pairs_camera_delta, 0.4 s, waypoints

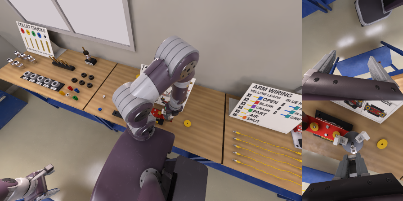R 130 89 729, -1 49 87, 98 -16 10, 21. L -497 411 555, 0 49 87, 60 70 -39, 89. Base. Head -69 61. Camera 868, 0 -49 -87

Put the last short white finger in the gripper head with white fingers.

R: position x=+3 y=+17 z=+27 rotation rx=-0.5 ry=+0.8 rz=+0.7 grip=-21 | L: position x=+0 y=-1 z=+0 rotation rx=+0.0 ry=+0.0 rz=+0.0 | base forward=+0 left=+0 turn_left=+0.0
